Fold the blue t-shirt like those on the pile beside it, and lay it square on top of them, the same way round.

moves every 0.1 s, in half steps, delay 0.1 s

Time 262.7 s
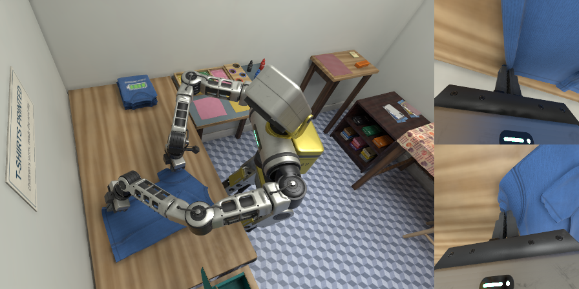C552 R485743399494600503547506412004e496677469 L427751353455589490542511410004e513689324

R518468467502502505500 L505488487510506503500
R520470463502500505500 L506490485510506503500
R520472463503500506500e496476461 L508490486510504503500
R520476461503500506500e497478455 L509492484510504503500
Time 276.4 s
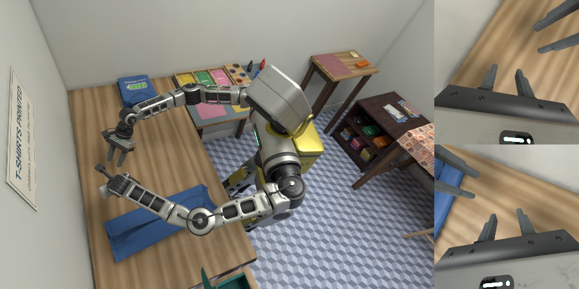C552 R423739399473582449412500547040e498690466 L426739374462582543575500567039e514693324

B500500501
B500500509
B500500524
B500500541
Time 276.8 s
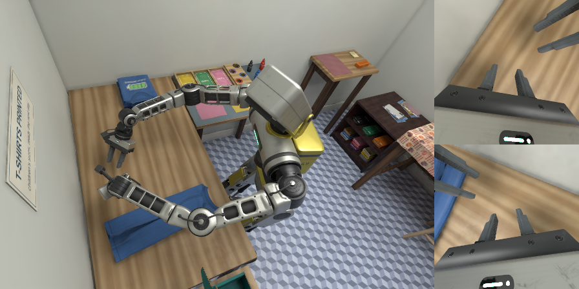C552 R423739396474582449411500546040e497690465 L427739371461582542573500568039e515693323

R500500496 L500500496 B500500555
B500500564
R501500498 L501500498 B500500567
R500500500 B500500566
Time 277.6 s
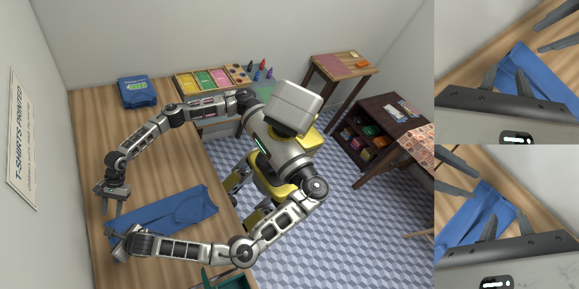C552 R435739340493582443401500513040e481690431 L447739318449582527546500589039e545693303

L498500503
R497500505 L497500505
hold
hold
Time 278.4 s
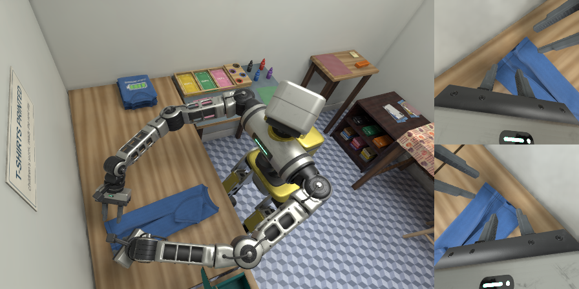C552 R435741337494582443401500511040e480690427 L447741316449582526545500589039e548693303

R494532494 L493532501
R494530494500502500500 L494528499
R494528494 L493526496
R493526496 L492524498
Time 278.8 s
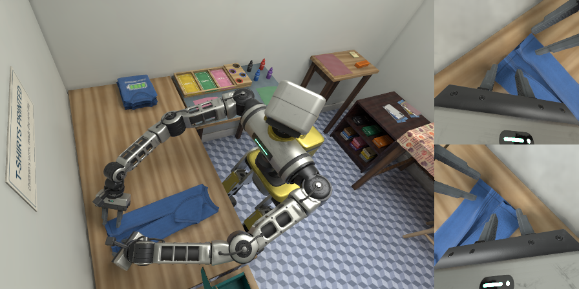C552 R434748335494582443401501512040e482694423 L446748315449582526545500589039e546696307

R497524498 L493522501
R498520499 L495520502
R498518499 L497518498
R497516496 L498516499500502500500
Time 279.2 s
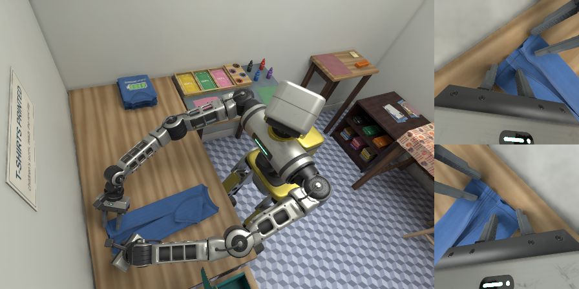C552 R433753335494582443401501512040e484696420 L444753315449582526545500589039e543697311

R497512496 L498514499
R498508499 L498510499
R498508499 L498506499
R498510499 L498506499
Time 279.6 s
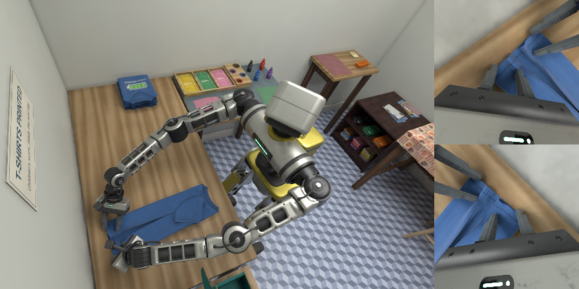C552 R433755335494582443401500512040e485696418 L444755315449582526545500589039e542697314

L498506499
hold
hold
R503508499500500500497 L501504503498500499497
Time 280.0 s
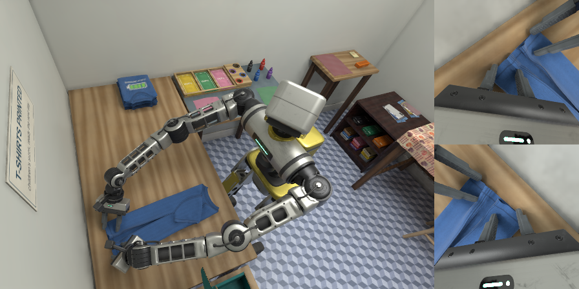C552 R433755334493582443401500512040e485696417 L444755315449582526546500589039e541696315

R504508500500500500493 L503504504498500499494
R507508499 L503506504
R507508499503500499496 L503506504501500498496
R509508500 L503506506
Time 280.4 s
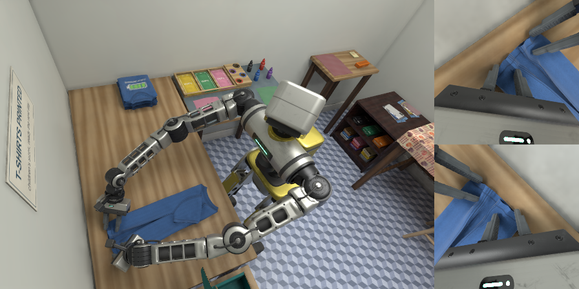C552 R433755334493581442401500512030e485697418 L444755316449582526546500589029e542697314

R509508500501500498495 L503506506500500500495
R508508502 L504504505
R506508501501500498495 L504504505501500498495
R508508502
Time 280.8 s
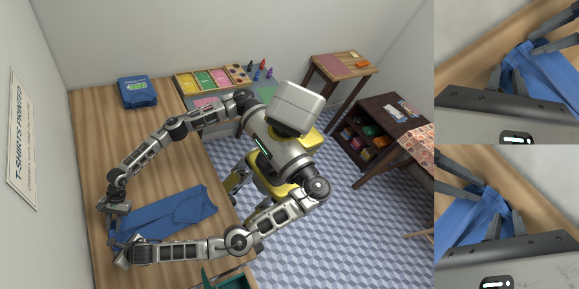C552 R435755334493581442401500512025e485697420 L444755317448582526545501589024e543698312

R508508502503500499495 L503504504501500498495
R508508502 L503504506
R508508502501500498495 L504506505500500500496
R509508500 L504504505
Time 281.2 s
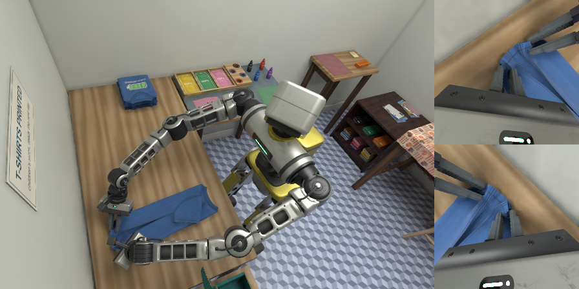C552 R436755334492582443401499512016e484697421 L445755318449582526545500589015e544698312

L504504505
R504508500
hold
hold
R503508502501500498497 L500506500499500497497
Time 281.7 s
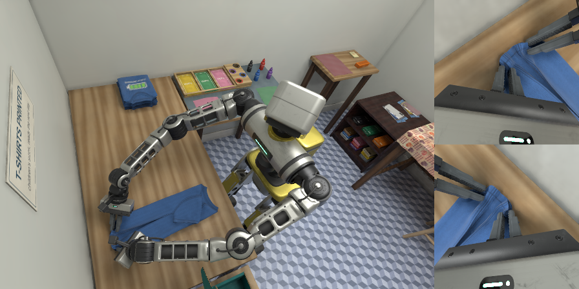C552 R436755334493581442401500512011e484697422 L445755318448582526545500589011e545699310

L500506500499500497506
R502508501 L502504501
R502508501503500499503 L502504501500500500514
hold
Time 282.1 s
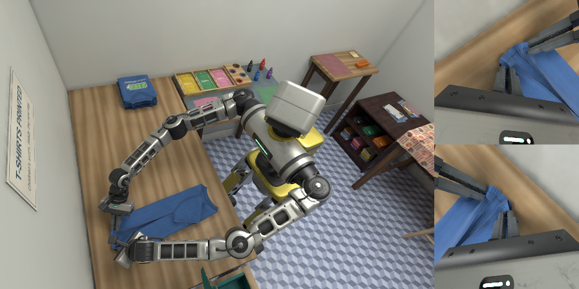C552 R437755334493581442401500513007e484698422 L445755318449582526545500589007e544699311

L500504500500500500490
R500508500501498498497 L500504500501500498490
L501506498501500498494
L500504500500500500494
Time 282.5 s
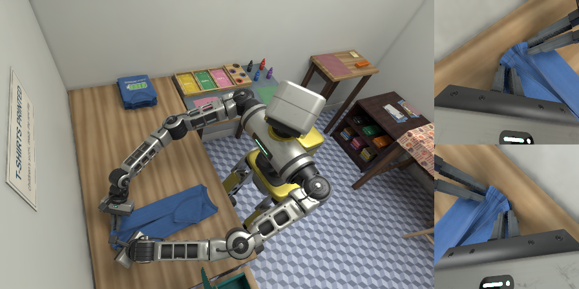C552 R437755334493582443401500512004e484697421 L446755319449582526545500589012e545699310

L500504500
hold
hold
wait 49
R504496505 L504494500
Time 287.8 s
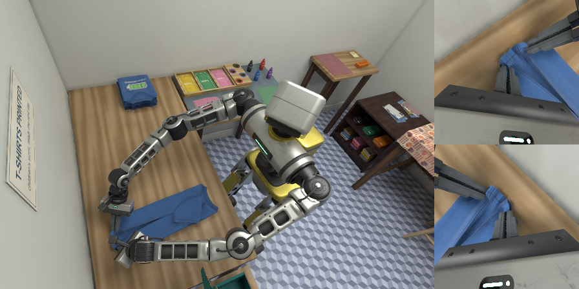C552 R437755334493582443401500512004e484697421 L446755319448582526546500589004e545699310

R510486508 L508484502
R510478508 L510476503
R510472506 L510472506
R512470507 L513470505
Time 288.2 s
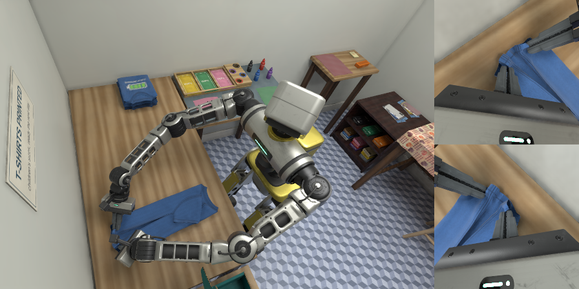C552 R438753335493582443401500512003e483696425 L447752319449582526545500589004e547698307

R512470507 L514468508
R514470508 L515468510
R515468510 L517468510501500498500
R517466510 L520468509
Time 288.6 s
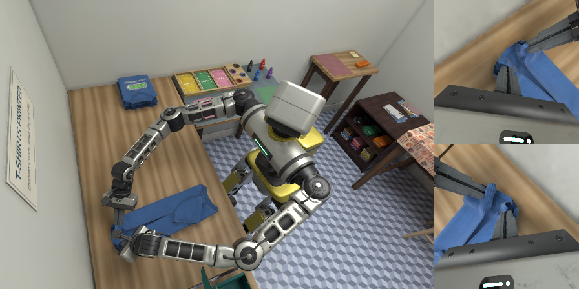C552 R440747336493582443401500512003e480694430 L449746320449582526545500589004e550697302

R519466511 L519466511
R521466512 L521464512
R524464511501500498500 L522462514
R525462512 L524464515501500498500
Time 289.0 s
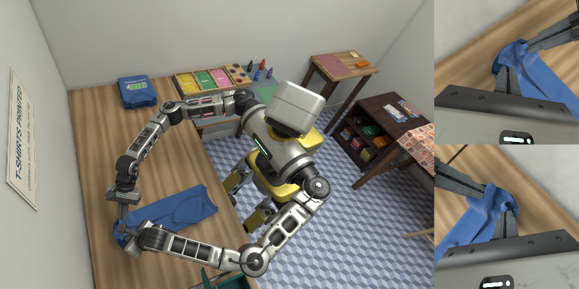C552 R444740339493582443401500512003e479690436 L454739323449582526545500589004e553694297

R525464516501500498500 L524466514
R525464516 L526464515501500498500
R528464516501500498500 L529464514
R531464517 L530466517501500498500
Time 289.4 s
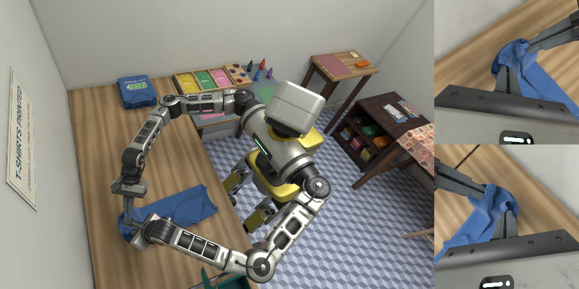C552 R450730342494582443401501512003e478687441 L460730326450582526545499589004e557691293

R534466517501500498500 L533468518
R535468519502500497500 L535468519501500498500
R534470517 L533470518502502497500
R522482510 L518482512
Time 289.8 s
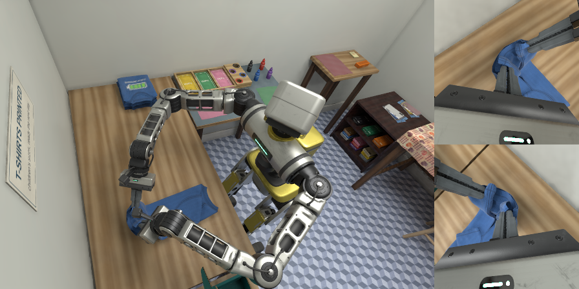C552 R458723346495583444401502512003e477683447 L467723330450583527545498589004e560689289

R507494504 L506496506
L500500500500500500500
L500500500
hold
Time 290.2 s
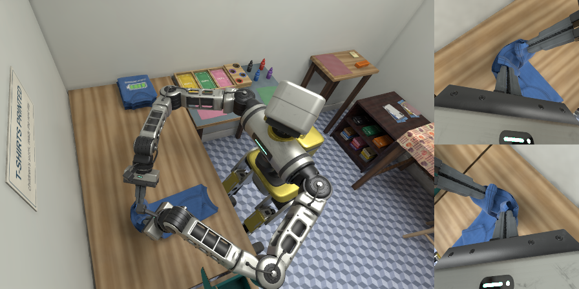C552 R460721347495583444401503512003e477682448 L469721332452583528546497589004e561688288

hold
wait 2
R517490510501500498500 L516490509501500498500
R534480517 L532478516
R540476522501500498500 L542476519501500498500
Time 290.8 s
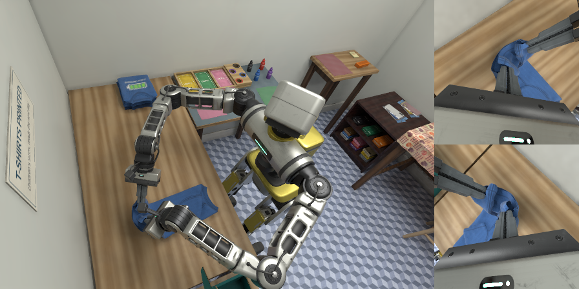C552 R463719349496583445401503512003e477682449 L471719333452583528545496589004e561688288

R540480522502500497500 L541482521502500497500
R539484524 L538488521
R539488524502500497500 L540488522502500497500
R542494523502500497500 L542492523502500497500
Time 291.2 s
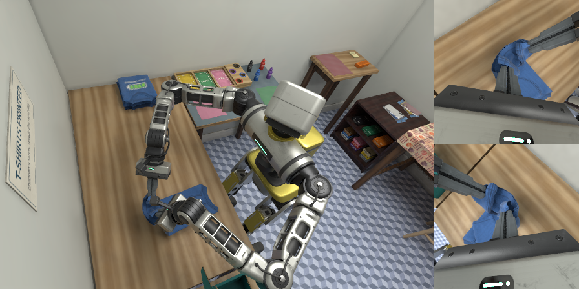C552 R471715354497584445401505512003e477680454 L480715338453584528545495589004e565686285

R543498522503500495500 L542496523503500495500
R541502521 L543500522
R541504521502498497500 L541502521502500497500
R542508523503498495500 L540506522503500495500
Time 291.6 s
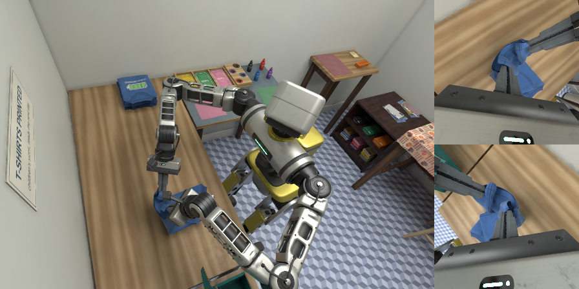C552 R480715359499585447401507513003e478680459 L489714342455584530545492589004e568686283

R540510522503500495500e504496518 L538512521503500495500
R538512521503500495500 L538516521503500495500
R538516521 L539518520
R538522521503500495500 L538520519501500494500
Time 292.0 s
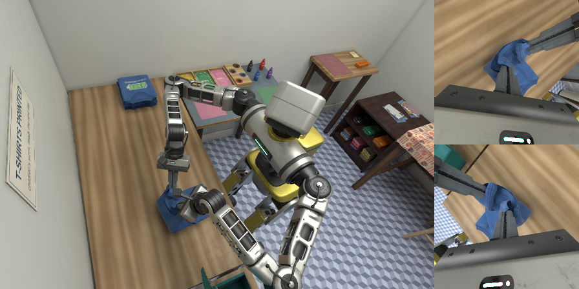C552 R488717363502585448401510512003e479679462 L497717347458585531544489589004e571687282

R537524520503500495500 L535520519501500494500
R535526519503500495500 L532522520503502495500
R533528518503500495500 L532526520503502495500
R531528517503500495500 L531528519503500495500
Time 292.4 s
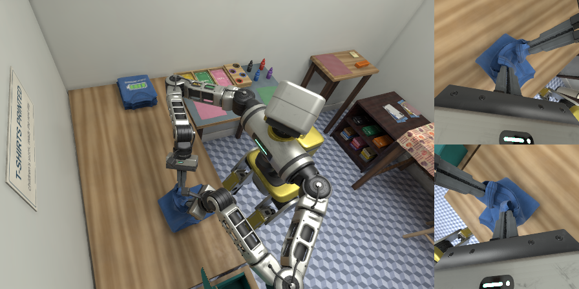C552 R497722368505586450402514513003e480682466 L505722351461586533544486588004e573690281

R530530517503500495500 L530528517503500495500
R528530516502500497500 L528530516503500495500
R526530515503500495500 L526530515503500495500
R524530515503500495500 L526532515
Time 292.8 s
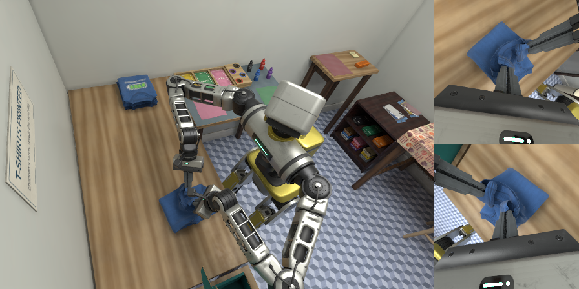C552 R503729371508587451402517513003e481685468 L512728355465587535544483588004e576693281

R522530514503500495500 L523532513502500497500
R520530513 L523532513503500495500
R518530512502500497500 L522530510503500495500
R517530510501500494500 L520530509502500497500
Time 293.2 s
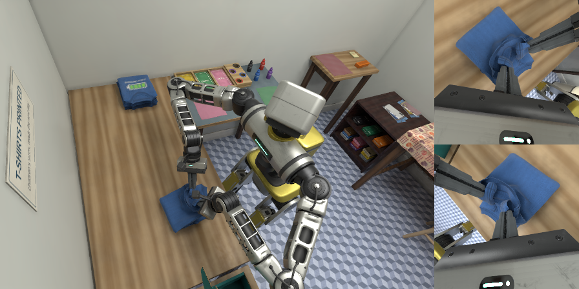C552 R508736375511588453403519514003e482688470 L517735358468587536543480588004e578697281

R518530508 L518530508502500497500
R516528509502500497500 L516530509503500495500
R514526508502500497500e502504501 L514528508
R512526507502500497500 L512526507502500497500
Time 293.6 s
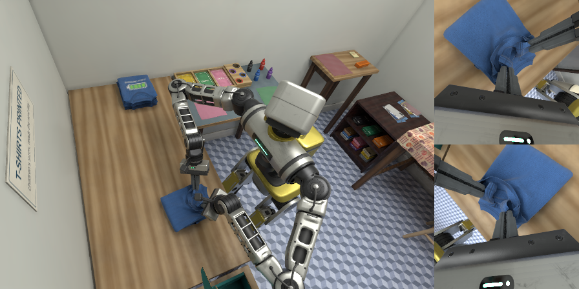C552 R512742376514588454404523514003e483691471 L520742360470588538543477588004e580700282

R510524508502500497500 L512524507502500497500
R510522508502500497500 L510522506502500497500
R509520505502500497500 L509520505
R505512503 L505512503501500498500
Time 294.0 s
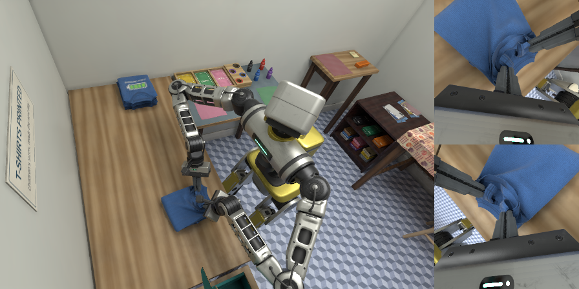C552 R514747378516588455404525514003e484692471 L523747361472588539542475587004e582703282

hold
hold
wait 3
R495502497 L494502494
R487506495 L490506490
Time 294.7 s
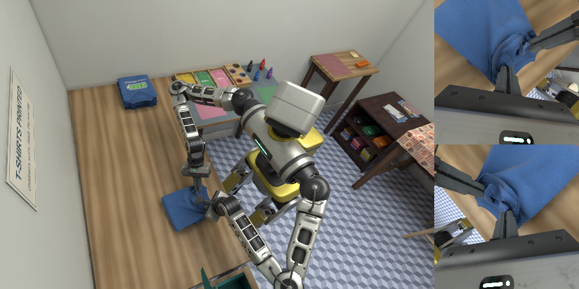C552 R514748378517588455404525514003e484693472 L523748361473588539542474587004e582704283

R484506496 L489506487
R488504498 L492506489
R492504498 L495504493
R494504499500500500505 L496502495500500500504
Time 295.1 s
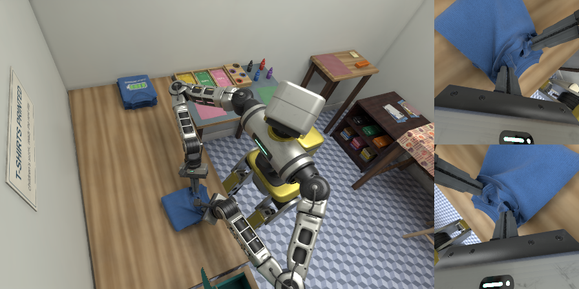C552 R511749377517588455404526514003e484693471 L521749359473588539542474587004e583704282

R498502499 L498500499
R503500499500500500511 L503500504500500500509e496494500
R507498499 L505500507
R509498500500500500510 L505498507500500500511
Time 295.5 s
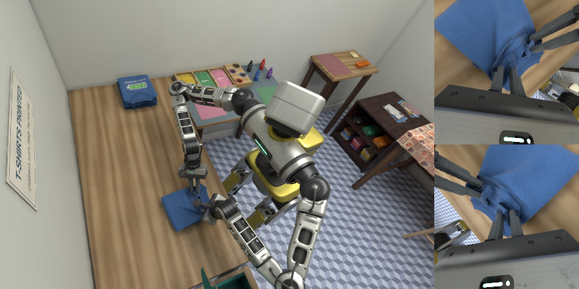C552 R511749377517588455404526514015e484693471 L521749359473588539542474587015e582703282

R509498500 L505498507
R509498500500500500505 L505498507500500500504
R509498500 L505498507
R507496499 L503496506
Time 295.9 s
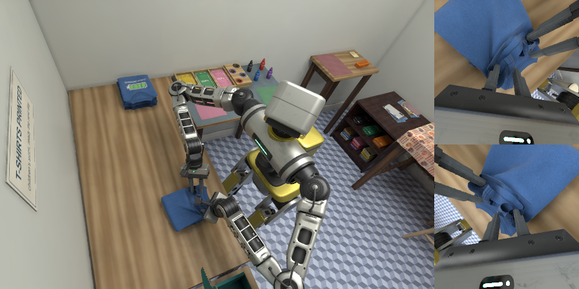C552 R513749377517588455404526514030e484694471 L522749361473588539542474587030e582703282

R503492499 L502492501
R498488499 L499486497
R495480502 L498482495
R494474503 L499476493
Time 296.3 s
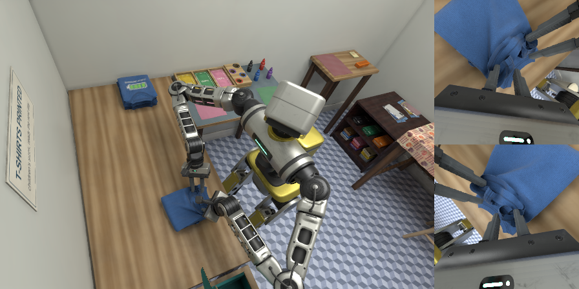C552 R514747377517588455404526514030e484693471 L523746361473588539542474587030e581703282

R492468502 L498470492
R487464502 L494466490
R485462503 L493462487
R484464505 L493462484
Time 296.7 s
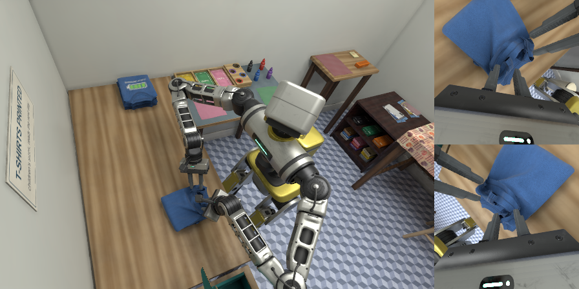C552 R511739378517588455404526514030e484690472 L522740359473588539542474587030e581700281

R489476503 L496476491
L497492496
hold
hold
hold
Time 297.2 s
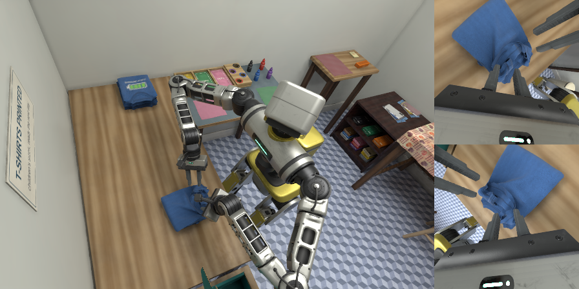C552 R509735378517588455404526514030e484687473 L521735357473588539542474587030e581697280

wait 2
R488504484504500493492 L484502496504500493492
R475508470508500486484 L467506489508500486485
R471510466509500484500 L459510487507500483500
R475510470509500484495 L462512490509500484495
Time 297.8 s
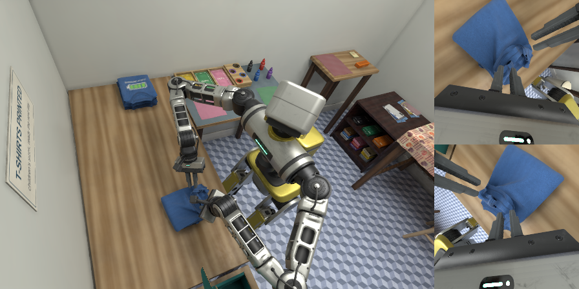C552 R507736375521588458406530515014e482688469 L518736356477588541540470586015e579697281

R479512477509500484500 L468512491509500484500
R479516479509500484500 L475514491509500484500
R483518486509500484500e494504474 L481514494507500483500
R487518490509500484500 L486516497507500483497
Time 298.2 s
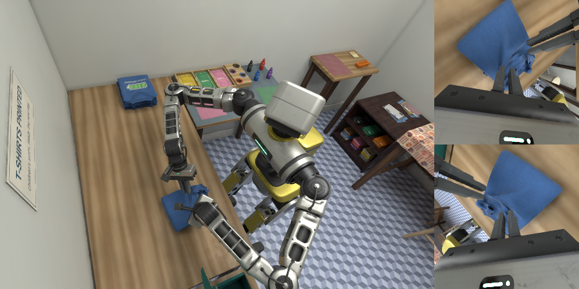C552 R502739370532588464410540517008e480690461 L511739354488587547536460584009e574698284

R491520495506500485500 L490520497508500486500
R495524497505500487492 L493526496508498486495
R494528499507500488500 L495530497507498488500
R494530499506500490500 L496530500506500490500
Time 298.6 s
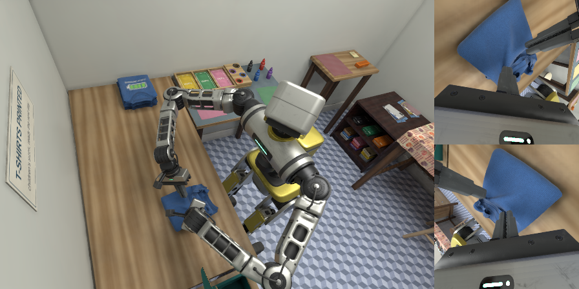C552 R500744368542585469415549520000e480692457 L508743353498585552531451581000e570701286

R497526498505500491500 L497524501505500491500
R500520500505500491500 L500518500504500493500
R503510502504500493500 L504510500503500495500
R509504505 L508504502503500495500
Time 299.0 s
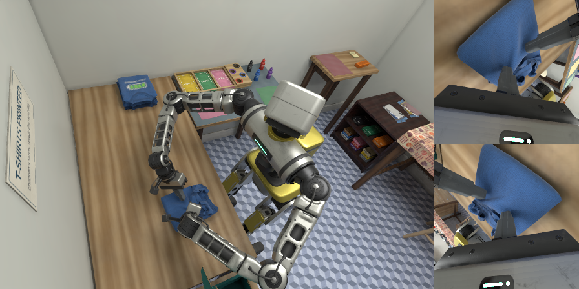C552 R499749368549583473419555522000e480695454 L508748353504583556527445579000e569703288

R514502508501500498500 L513502505
R518502512 L519502506
R522500514 L526502507
R525500516 L529500509
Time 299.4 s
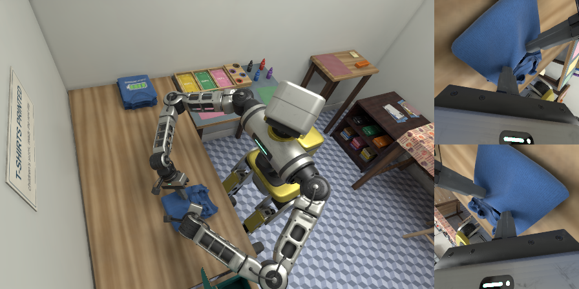C552 R502750370550582473420556522000e481696456 L510749354506582557526444579000e570704288

R527500517 L530500512
R527500517499500502500 L530500512499500502500
R525502516 L528500511
R525502516499500502500 L525500512499500502500
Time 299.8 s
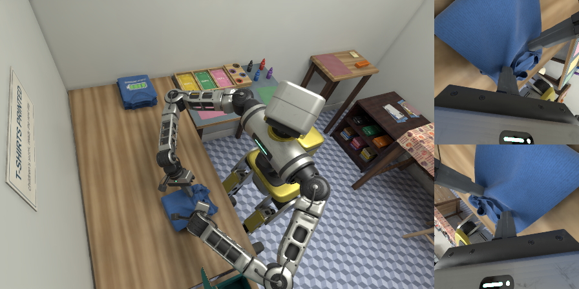C552 R507750373550582473420556522000e481696460 L517749356505582556526444579000e574704286

R525502516499500502500 L525502512
R526502515499500502500 L525502512499500502500
R524502514 L526502510
R524502515 L528502511
